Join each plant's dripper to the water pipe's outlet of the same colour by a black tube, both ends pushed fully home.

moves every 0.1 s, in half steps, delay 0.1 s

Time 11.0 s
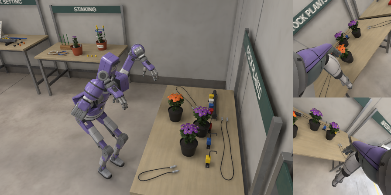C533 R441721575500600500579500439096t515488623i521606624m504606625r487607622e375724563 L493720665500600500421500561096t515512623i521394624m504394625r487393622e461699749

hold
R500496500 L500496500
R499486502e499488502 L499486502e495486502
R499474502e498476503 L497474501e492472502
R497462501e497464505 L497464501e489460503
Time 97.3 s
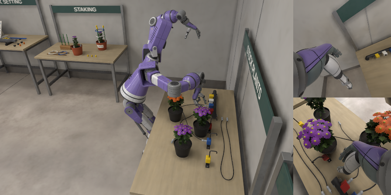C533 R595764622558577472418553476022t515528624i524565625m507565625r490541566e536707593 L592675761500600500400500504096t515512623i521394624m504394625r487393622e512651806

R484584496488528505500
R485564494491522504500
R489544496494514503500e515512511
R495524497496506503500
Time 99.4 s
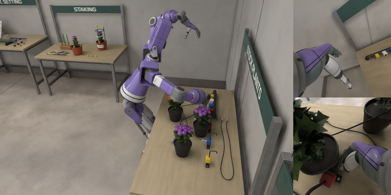C533 R593798602533573440413548510007t515536624i523558625m506558625r490541566e543721598 L592675761500600500400500504096t515512623i521394624m504394625r487393622e512651806

R495500476
R495500476i501501500
R495500476
R494500478
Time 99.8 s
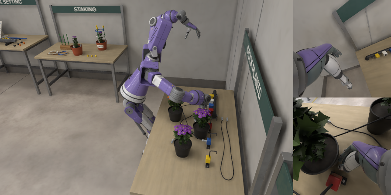C533 R592798598533573440413548510008t515535624i523558625m506558625r490541566e541721596 L592675761500600500400500504096t515512623i521394624m504394625r487393622e512651806

R493500480
hold
hold
hold
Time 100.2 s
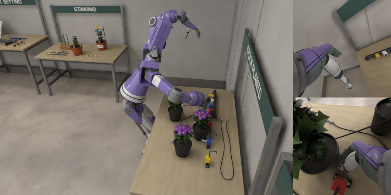C533 R591798594533573440413548510008t515535624i524558625m506558625r490541566e539721595 L592675761500600500400500504096t515512623i521394624m504394625r487393622e512651806

R505490516499496502500t500496500i500505501m500504500
R509480533500492504500
R509478537500482509500t500496500i500503500
R507482529499472513500e514486508
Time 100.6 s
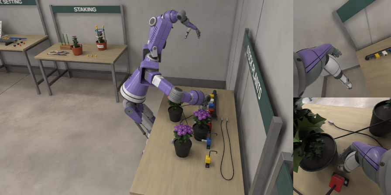C533 R592795598534574442411546506015t515532624i524563626m506562625r490541566e541720596 L592675761500600500400500504096t515512623i521394624m504394625r487393622e512651806

R503484523498466515500m500501500
R504486521498466515500
R504488518496466516500
R505486516496464516500
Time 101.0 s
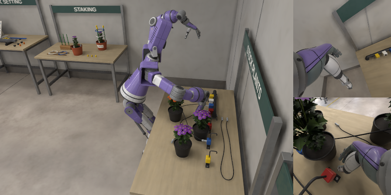C533 R593792603539576449408538487017t515531624i524563625m506563626r490541566e543718597 L592675761500600500400500504096t515512623i521394624m504394625r487393622e512651806

R507488516497466514500
R511488513495464513500
R514488512495464513500
R516488512498464512500
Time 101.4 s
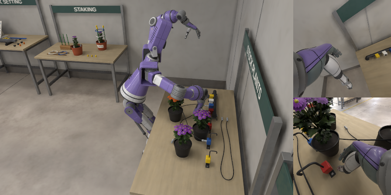C533 R595789607543580458413525458017t515531624i524563625m506563626r490541566e545716599 L592675761500600500400500504096t515512623i521394624m504394625r487393622e512651806

R516488512498466512500
R518488513498466512500
R521488512498464512500
R525488509498464512500
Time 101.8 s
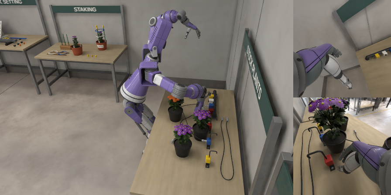C533 R598787610545583467423518439017t515531624i524563625m506563626r490541566e545715599 L592675761500600500400500504096t515512623i521394624m504394625r487393622e512651806

R526486508495464513500e509482508
R525486509495464513500
R525488509496466511500
R525492509496464511500
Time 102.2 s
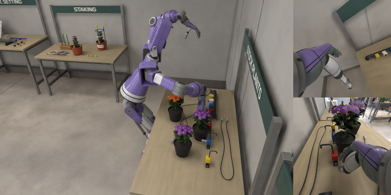C533 R603784612545586476440509420017t515531624i524563625m506563626r490541566e547712600 L592675761500600500400500504096t515512623i521394624m504394625r487393622e512651806

R527490509496464511500
R527490509494464510500
R527492509495464509500
R526494508497464510500
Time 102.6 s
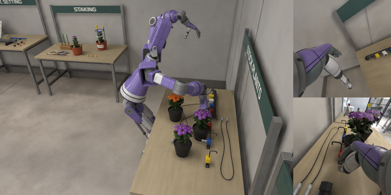C533 R609782614542590486466501406017t515531624i524563625m506563626r490541566e548710601 L592675761500600500400500504096t515512623i521394624m504394625r487393622e512651806

R526496508497464510500
R524498507498462508500
R524498507498462508500
R524496507498464508500
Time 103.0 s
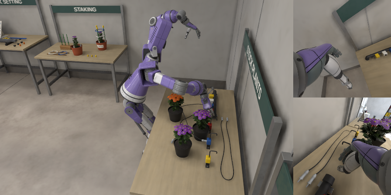C533 R614782616538592495493497400017t515531624i524563625m506563626r490541566e546708600 L592675761500600500400500504096t515512623i521394624m504394625r487393622e512651806

R523496508498464508500
R522498510498462508500e495486497
R523500508496462507500
R527500506496462507500
